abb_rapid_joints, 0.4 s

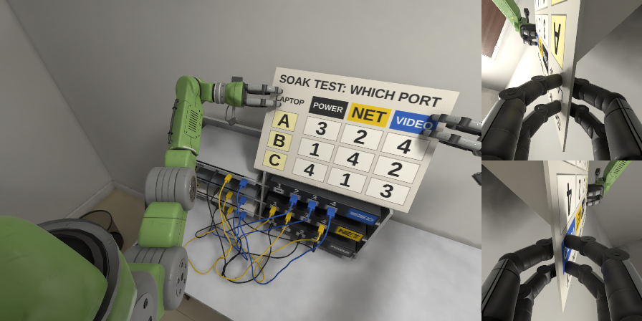R joints 24 46 41 28 134 -122 -82, 683 -194 1264, 27 96 -3, -82 25 51, 0, tips 18 -4 145, 18 9 145, -18 9 145, -18 -4 145. L joints 24 37 57 23 130 -118 -84, 673 181 1265, 31 -95 -3, 81 29 -51, 0, tips 18 6 146, 18 -6 146, -18 -6 146, -18 7 146. Torso joints 676. Base. Head 25 41. Camera 112 35 1530, 68 32 -66, 42 -91 0
T_ROB_R: MoveAbsJ [24.1,46.4,41.3,27.7,134.1,-121.8,-82.1], vmax, fine, tool0;
T_ROB_R: g_MoveTo 0.0;
T_ROB_R: Set_thumb [18.1,-3.7,144.6];
T_ROB_R: Set_index [18.4,8.9,144.8];
T_ROB_R: Set_middle [-18.4,9.0,145.1];
T_ROB_R: Set_ring [-18.4,-3.5,145.5];
T_ROB_L: MoveAbsJ [23.5,37.0,56.6,22.5,130.1,-117.5,-84.0], vmax, fine, tool0;
T_ROB_L: g_MoveTo 0.0;
T_ROB_L: Set_thumb [18.1,6.5,145.9];
T_ROB_L: Set_index [18.4,-5.9,145.5];
T_ROB_L: Set_middle [-18.4,-6.0,145.9];
T_ROB_L: Set_ring [-18.4,6.5,146.1];
Set_torso [675.8];
Set_base [0.0,0.0,0.0];
Set_head [24.9,41.3];

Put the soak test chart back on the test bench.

T_ROB_R: MoveAbsJ [24.8,44.8,45.5,29.9,135.2,-122.1,-77.2], vmax, fine, tool0;
T_ROB_R: Set_thumb [18.1,21.8,126.3];
T_ROB_R: Set_index [18.4,-28.7,118.8];
T_ROB_R: Set_middle [-18.4,-29.7,118.2];
T_ROB_R: Set_ring [-18.4,35.3,113.9];
T_ROB_L: MoveAbsJ [24.2,36.0,60.4,24.1,131.0,-118.1,-79.4], vmax, fine, tool0;
T_ROB_L: Set_thumb [18.1,-22.0,126.3];
T_ROB_L: Set_index [18.4,33.8,115.2];
T_ROB_L: Set_middle [-18.4,34.9,114.5];
T_ROB_L: Set_ring [-18.4,-35.1,113.3];
Set_base [0.0,0.1,0.0];
Set_head [24.8,41.3];
